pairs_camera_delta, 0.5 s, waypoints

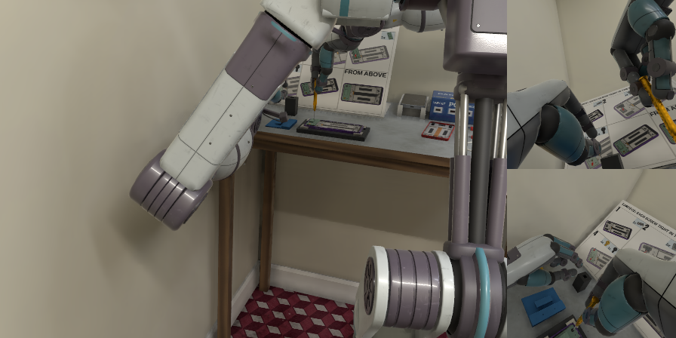R 175 -228 1460, -18 88 44, -24 -47 85, 0, tips 22 47 153, 25 67 155, 9 56 78. L 85 -233 1549, 43 5 90, 1 100 -6, 0, tips 22 -45 154, 25 -71 155, 9 -55 93. Base. Camera 1254, 3 -93 -37

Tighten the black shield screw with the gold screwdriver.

R: position x=-1 y=+3 z=+0 rotation rx=-0.7 ry=+13.4 rz=+4.9 grip=+1 thumb thumb_x=+3 thumb_y=+18 thumb_z=-6 index index_x=+3 index_y=-18 index_z=-7 middle middle_x=+0 middle_y=+0 middle_z=+0 | L: position x=+0 y=+0 z=+0 grip=+1 thumb thumb_x=+0 thumb_y=+0 thumb_z=+0 index index_x=+0 index_y=+0 index_z=+1 middle middle_x=+0 middle_y=-1 middle_z=+0 | base forward=+0 left=+0 turn_left=+0.0
